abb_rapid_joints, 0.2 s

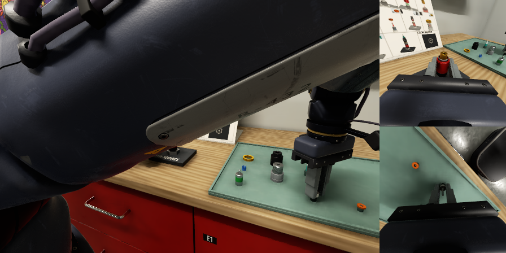R joints 68 46 56 84 -60 70 -46, 446 -497 34, 0 0 -100, -71 70 0, 15. L joints -1 69 17 109 153 61 -29, 542 -99 61, 73 -68 -9, -68 -73 0, 29. Torso joints 531. Base. Camera 16 -403 288, 87 40 -29, 41 -91 -3
T_ROB_R: MoveAbsJ [67.8,45.5,55.5,83.5,-59.6,69.5,-46.0], vmax, fine, tool0;
T_ROB_R: g_MoveTo 15.0;
T_ROB_L: MoveAbsJ [-0.8,69.5,17.1,109.1,152.5,61.4,-29.4], vmax, fine, tool0;
T_ROB_L: g_MoveTo 28.6;
Set_torso [530.5];
Set_base [0.0,0.0,0.0];

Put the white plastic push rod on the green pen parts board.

T_ROB_R: MoveAbsJ [67.8,45.5,55.5,83.7,-59.7,69.4,-45.8], vmax, fine, tool0;
T_ROB_R: g_MoveTo 13.1;
T_ROB_L: MoveAbsJ [-0.9,69.5,17.2,109.1,152.5,61.4,-29.3], vmax, fine, tool0;
T_ROB_L: g_MoveTo 0.0;
Set_base [0.0,0.2,0.0];
